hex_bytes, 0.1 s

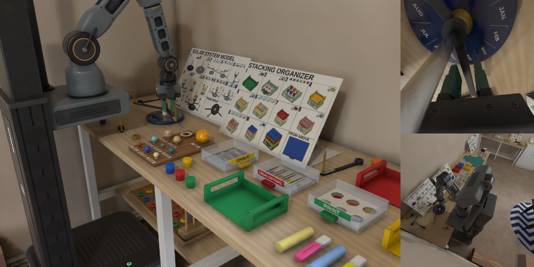R -146 456 1450, -5 100 -1, 95 5 31, 26. Base. Camera 1285, -1 37 93, 100 2 0

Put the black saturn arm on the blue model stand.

7F77F478E7E87EF801AED800800800
